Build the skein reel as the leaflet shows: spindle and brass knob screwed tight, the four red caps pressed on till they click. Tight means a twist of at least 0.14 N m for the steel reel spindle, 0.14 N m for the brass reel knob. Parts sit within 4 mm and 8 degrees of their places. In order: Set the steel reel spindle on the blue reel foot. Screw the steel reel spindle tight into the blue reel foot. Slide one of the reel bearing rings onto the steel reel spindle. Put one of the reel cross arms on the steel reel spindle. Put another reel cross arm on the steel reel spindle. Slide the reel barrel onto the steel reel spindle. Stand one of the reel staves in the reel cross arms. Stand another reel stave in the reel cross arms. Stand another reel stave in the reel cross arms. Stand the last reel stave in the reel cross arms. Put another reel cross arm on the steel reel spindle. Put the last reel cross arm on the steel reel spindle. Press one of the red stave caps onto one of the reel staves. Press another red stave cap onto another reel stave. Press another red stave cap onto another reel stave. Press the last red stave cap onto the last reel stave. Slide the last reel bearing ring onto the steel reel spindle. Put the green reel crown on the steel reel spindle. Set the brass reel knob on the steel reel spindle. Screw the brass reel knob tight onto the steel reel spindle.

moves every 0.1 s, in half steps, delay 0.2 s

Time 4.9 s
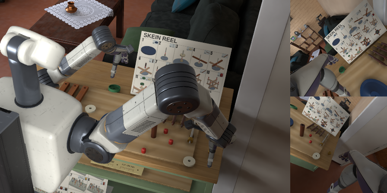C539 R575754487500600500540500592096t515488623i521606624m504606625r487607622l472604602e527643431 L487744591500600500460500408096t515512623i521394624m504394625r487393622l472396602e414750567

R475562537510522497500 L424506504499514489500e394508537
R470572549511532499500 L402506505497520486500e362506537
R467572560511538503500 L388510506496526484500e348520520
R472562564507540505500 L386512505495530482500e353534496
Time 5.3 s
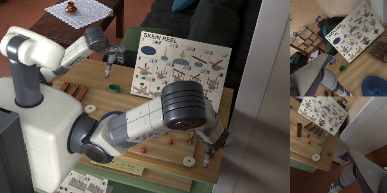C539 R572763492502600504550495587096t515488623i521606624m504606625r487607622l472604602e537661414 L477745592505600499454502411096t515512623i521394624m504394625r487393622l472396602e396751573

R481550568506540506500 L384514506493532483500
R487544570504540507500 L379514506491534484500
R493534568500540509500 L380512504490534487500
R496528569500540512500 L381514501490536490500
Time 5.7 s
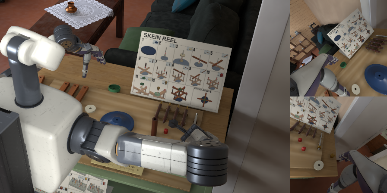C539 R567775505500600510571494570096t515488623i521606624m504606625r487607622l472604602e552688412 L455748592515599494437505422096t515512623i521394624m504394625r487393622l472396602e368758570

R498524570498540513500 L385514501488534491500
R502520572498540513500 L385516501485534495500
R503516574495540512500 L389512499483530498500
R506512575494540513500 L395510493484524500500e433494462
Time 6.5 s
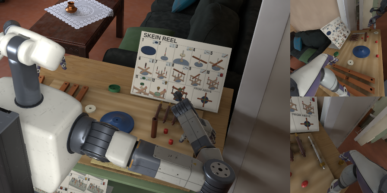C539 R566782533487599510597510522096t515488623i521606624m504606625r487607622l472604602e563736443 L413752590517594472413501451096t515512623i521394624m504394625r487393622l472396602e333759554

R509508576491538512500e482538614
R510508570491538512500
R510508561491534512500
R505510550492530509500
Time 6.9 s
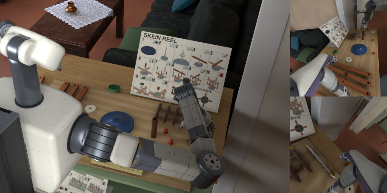C539 R568784548480598508598521495096t515488623i521606624m504606625r487607622l472604602e559745466 L411752590516594470412500452096t515512623i521394624m504394625r487393622l472396602e333758553

R504516535494520506500
R503518521497510502500
R503514510
hold
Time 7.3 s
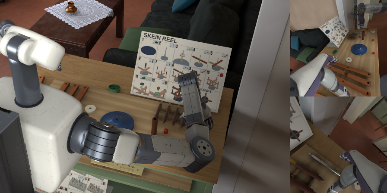C539 R569786557475597507594526476096t515488623i521606624m504606625r487607622l472604602e556747478 L411752590516594470412500452096t515512623i521394624m504394625r487393622l472396602e333758553

hold
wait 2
Ri501500500r500492501l500499501
Ri502500500m501500500r500462496l502480507
Ri502500500m502500500r502437471l505448498
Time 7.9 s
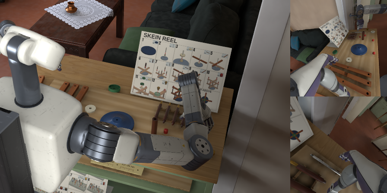C539 R569787558475597507594526476096t515488623i521606624m504606625r487606622l472604602e555747478 L411752590516594470412500452096t515512623i521394624m504394625r487393622l472396602e333758553

Rr502447450l507438471
Rr502475452l505460452
Rr501496474l502487464
Rl500500483
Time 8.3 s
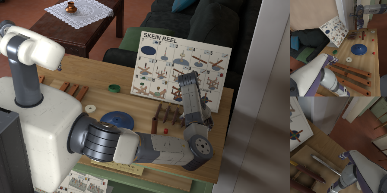C539 R569787558475597507594526476096t515488623i523606624m506606625r489540583l478542588e555747478 L411752590516594470412500452096t515512623i521394624m504394625r487393622l472396602e333758553

Rr500500498
R500504500t500511501i501485501m500488500r500500498l500501497
R500512500t500512501
R501520497t500514501i500488500m500488500
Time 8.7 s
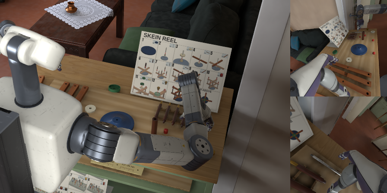C539 R569787558475597507594526476096t515488623i523605625m506606625r490540567l478538561e555747478 L411752590516594470412500452096t515512623i521394624m504394625r487393622l472396602e333758553

R500522496t500512500i500489500m500488500
R500524496500502500500t500512500i500488500m500488500
R499526498t500512500i500488500m500488500
R500528500t500511500i500488500m500488500
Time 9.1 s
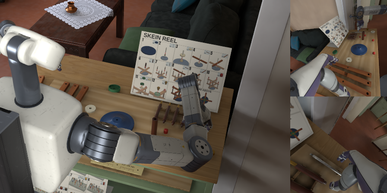C539 R569791558475597507594526476066t515506625i524585626m506588625r490540566l478539560e555748477 L411752590516594470412500452096t515512623i521394624m504394625r487393622l472396602e333758553

R498528501t500510500i500488500m500488500
R497522499t500509500i500492500m500488500
R498512501t500510500i500494500m500495500
Rt500503500m500495500
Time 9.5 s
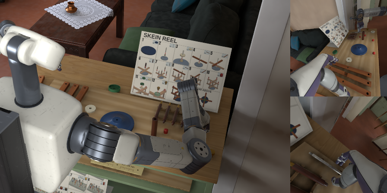C539 R569796558475597507593526475037t515519625i524570626m506573625r490540566l478539560e554751477 L411752590516594470412500452096t515512623i521394624m504394625r487393622l472396602e333758553

Rt500504500
Rt500502499i500498499m500498499
Rt500503500i500499500m501499500
Rt500504499i500498499m500498499
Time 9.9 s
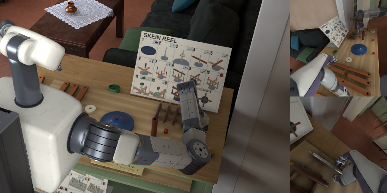C539 R569797558475597507593526475025t515526625i524566626m506566625r490540566l478539560e554751477 L411752590516594470412500452096t515512623i521394624m504394625r487393622l472396602e333758553

Rt500503500i500496500m500496500
Rt500504500i500496500m500495500
Ri500497501
Rt500503500i500496500m500496500
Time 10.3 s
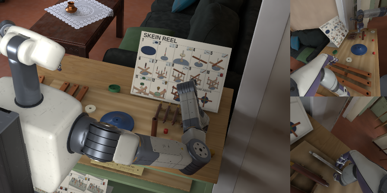C539 R569797558475597507593526475017t515530624i524561625m506563625r490540566l478539560e554751477 L411752590516594470412500452096t515512623i521394624m504394625r487393622l472396602e333758553

Rt500504500i500495500m500495500
Ri500494500
Rt500504500i500499500m500495500
Rt500504500m500501500
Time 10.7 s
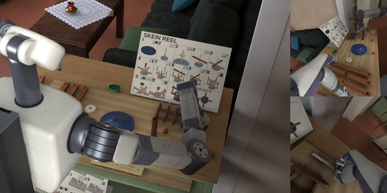C539 R569797558475597507593526475008t515534624i524557626m506558625r490540566l478539560e554751477 L411752590516594470412500452096t515512623i521394624m504394625r487393622l472396602e333758553

Rt500503499i499496499m500498499
Rt500507498i499493498m500496498r500501498l501500498
Rt501510496i498491497m499493497r500500497
Rr500500497l501501497
Rr500500497
Rr500500497l501500498
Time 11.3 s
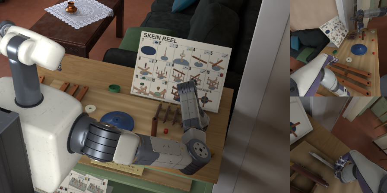C539 R569797558475597507593526475005t515536624i524556626m506557625r490540564l479539558e554751477 L411752590516594470412500452096t515512623i521394624m504394625r487393622l472396602e333759553

Rr500500497l500500498
Rr500500497l500500498
hold
Rr500501497l500501498
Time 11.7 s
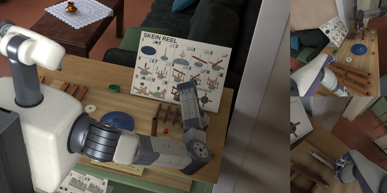C539 R569797558475597507593526475005t515536624i524556626m506557625r490540560l479540555e554751477 L411752590516594470412500452096t515512623i521394624m504394625r487393622l472396602e333758553

hold
hold
Rr500501499l500501498
hold
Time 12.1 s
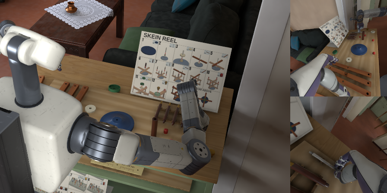C539 R569797558475597507593526475005t515536624i524556626m506557625r490541557l478541552e554751477 L411752590516594470412500452096t515512623i521394624m504394625r487393622l472396602e333758553

hold
R498486501r499501499
R497472502
R487462510509500500500
R476462518518500499500
R459454530527498499500
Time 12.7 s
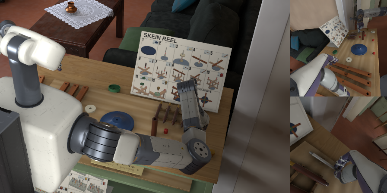C539 R568794558475597507593526475005t515536624i524556626m506556625r490542556l478542551e554750477 L411752590516594470412500452096t515512623i521394624m504394625r487393622l472396602e333758553

R444444539534498499500e503500494
R431440544538496499500e500502496
R423442543540496498500e496508500
R417444545539492496500
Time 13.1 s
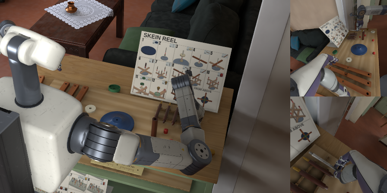C539 R559785565476594526594529482005t515536624i524556626m506556625r490542556l478542551e555750476 L411752590516594470412500452096t515512623i521394624m504394625r487393622l472396602e333759553

R415448541539492496500
R414452540540490498500
R418458533538488499500
R420462529537486497500e488520500
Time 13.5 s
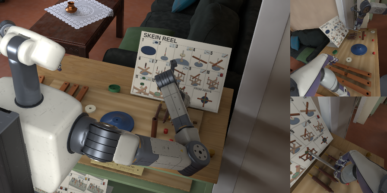C539 R543773575477584549595530494005t515536624i524556626m506556625r490542556l478542551e552754477 L411752590516594470412500452096t515512623i521394624m504394625r487393622l472396602e333759553

R423466523537486497500e490518494
R424474516538484499500e489524485
R425482510537482500500e488528479
R428488502537482500500e487530473
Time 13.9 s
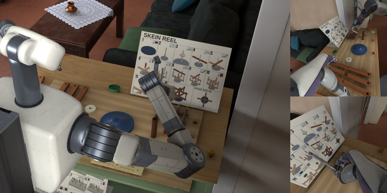C539 R527766581473569567596527511005t515536624i524556626m506556625r490542556l478542551e550758477 L411752590516594470412500452096t515512623i521394624m504394625r487393622l472396602e333758553

R430492498537482500500e487530468
R434498494535480501500e486532460
R439502489535480501500e488530454
R443508482536480503500
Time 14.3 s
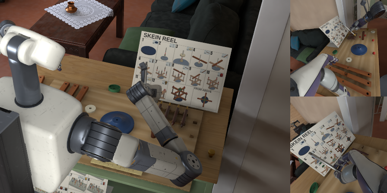C539 R513763582464551578593522529005t515536624i524556625m506556625r490542556l478542551e547764471 L411752590516594470412500452096t515512623i521394624m504394625r487393622l472396602e333759553

R445514476534478504500
R447520472534476504500
R452524468532476505500
R458530462533476506500
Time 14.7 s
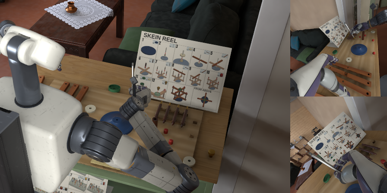C539 R501764579451532582587514546005t515536624i524556625m506556625r490542556l478542551e544770459 L411752590516594470412500452096t515512623i521394624m504394625r487393622l472396602e333759553

R461532460532476507500
R468534460530478508500
R475532464527480507500e427546429
R483528470520484507500e430542441
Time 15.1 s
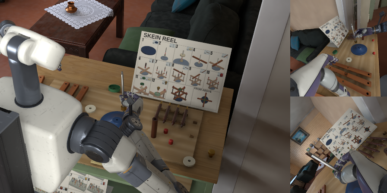C539 R492769571438512577578506562005t515536624i524556625m506556625r490542556l478542551e536777444 L411752590516594470412500452096t515512623i521394624m504394625r487393622l472396602e333759553

R489520476514490504500
Rt501509497i499495498r500501500
hold
R498498501
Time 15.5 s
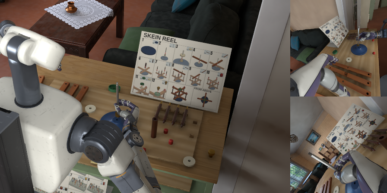C539 R488774565430500572572500570005t514536624i524555625m506556625r490542556l478542551e525783435 L411752590516594470412500452096t515512623i521394624m504394625r487393622l472396602e333759553

hold
hold
hold
R500502500498500501500
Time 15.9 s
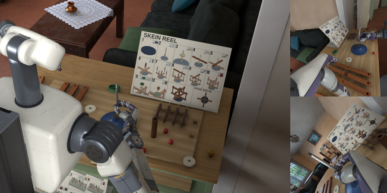C539 R488773565430500572572500570005t514535624i524555625m506556625r490543556l478542551e525783435 L411752590516594470412500452096t515512623i521394624m504394625r487393622l472396602e333759553

R500504500497500502500
R500504500495500503500
R501504502495500503500
R501506502497500502500
R501510502497500502500
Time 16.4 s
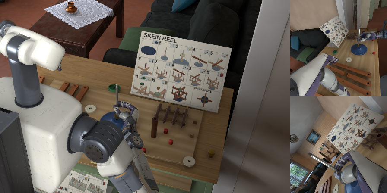C539 R488774565430501572572503570005t514535624i524555625m506556625r490543556l478542551e527782436 L411752590516594470412500452096t515512623i521394624m504394625r487393622l472396602e333759553

R498512501
R498514501
hold
R500504500
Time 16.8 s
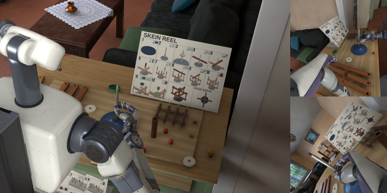C539 R488776566430501572572505570005t514535624i524555625m506556625r490543556l478542551e526782436 L411752590516594470412500452096t515512623i521394624m504394625r487393622l472396602e333759553

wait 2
Lm500501500
Li498500500m500515500r500508501l500501501
Li496500500m500547485r500538496l502520507
Li495500500m501555465r502563471l505552498
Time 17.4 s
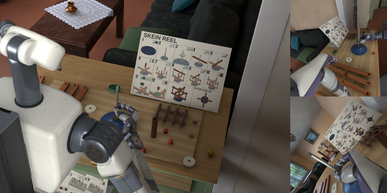C539 R488777566430501572572505570005t514536624i524556625m506556625r490543556l478542551e526783436 L411752590516594470412500452096t515512623i521394624m504398625r488395622l472396602e333759553

Rt502510497 Lm502541453r502553450l507562471
Li498500500m502517465r502525452l505540452
Lr501504474l502513464
Ll500500483
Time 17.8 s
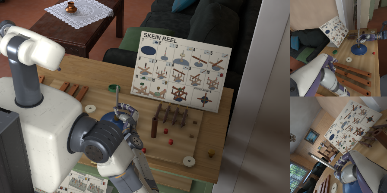C539 R488777566430501572572505570005t515536624i524556625m506556625r490543556l478542551e526783436 L411752590516594470412500452072t515512623i516396624m506456579r490460575l479462577e333759553

Lr500500498
Rt501505499i499497499m500497499 L508502498t500489501i500511501r500500498l500499497
R500500500t499500500i500499500m500499500 L524504493498494501500
R507498492t500498500i500502500m500502500 L547510485496486500500t500486501i500514501
